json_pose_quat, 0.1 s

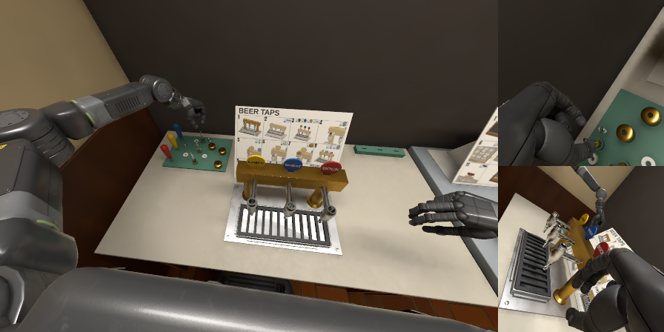R 252 -386 222, 14 38 -91, 31 86 40, 26, tips 15 26 124, 24 67 126, 7 68 126, -10 40 66, -21 39 60. L 622 291 163, 0 0 -100, -90 44 0, 11, tips 15 -29 125, 15 -65 126, 6 -43 74, -10 -40 66, -21 -39 59. Base. Head 7 52. Camera 76 8 622, 60 7 -80, 12 -99 0
{"right": {"position": [0.252, -0.386, 0.222], "rotation": [0.035, 0.171, 0.963, 0.204], "gripper": 0.026, "thumb": [0.015, 0.026, 0.124], "index": [0.024, 0.067, 0.126], "middle": [0.007, 0.068, 0.126], "ring": [-0.010, 0.040, 0.066], "little": [-0.021, 0.039, 0.060]}, "left": {"position": [0.622, 0.291, 0.163], "rotation": [0.003, 0.529, -0.849, 0.001], "gripper": 0.011, "thumb": [0.015, -0.029, 0.125], "index": [0.015, -0.065, 0.126], "middle": [0.006, -0.043, 0.074], "ring": [-0.010, -0.040, 0.066], "little": [-0.021, -0.039, 0.059]}, "base": [0.000, 0.000, 0.000], "head": [0.119, 0.902]}

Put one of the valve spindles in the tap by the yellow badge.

{"right": {"thumb": [0.015, 0.025, 0.124], "index": [0.024, 0.066, 0.126]}, "left": {"position": [0.651, 0.309, 0.136], "rotation": [-0.002, 0.558, -0.830, 0.000], "gripper": 0.010, "index": [0.016, -0.065, 0.125], "middle": [0.006, -0.044, 0.074], "little": [-0.021, -0.040, 0.059]}, "head": [0.116, 0.902]}
